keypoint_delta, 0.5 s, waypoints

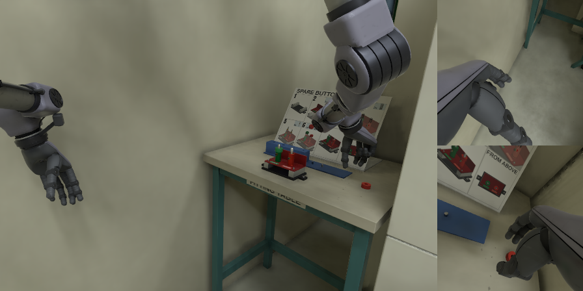R 439 316 831, -1 100 0, 89 1 46, 43, tips 15 18 125, 23 76 125, 5 76 125, -11 40 66, -27 38 59. L -366 318 588, 35 79 -50, 2 -54 -84, 96, tips 15 12 123, 26 -105 124, 5 -106 125, -16 -106 122, -40 -102 103. Base. Camera 1253, 0 30 95, 100 -1 0

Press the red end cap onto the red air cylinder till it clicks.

R543528477496500515507500485t500500500i500499500m500500500r500500500l500500499 L500500500
